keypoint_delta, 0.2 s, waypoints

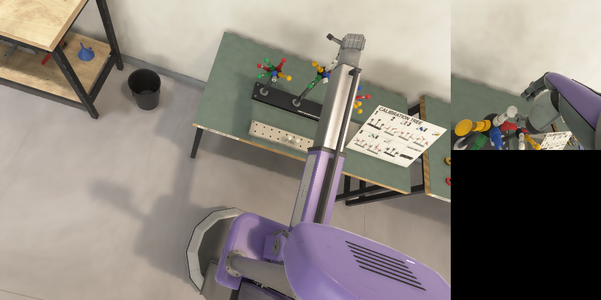R 691 779 782, 19 97 12, 64 -22 74, 33, tips 15 23 122, 24 72 123, 6 71 123, -8 32 78, -18 32 70. Base. Camera 1960, 19 92 34, 98 -20 0

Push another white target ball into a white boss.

R500497500503500504497502497t500500500i500500499r500499499l500500501 B500500500
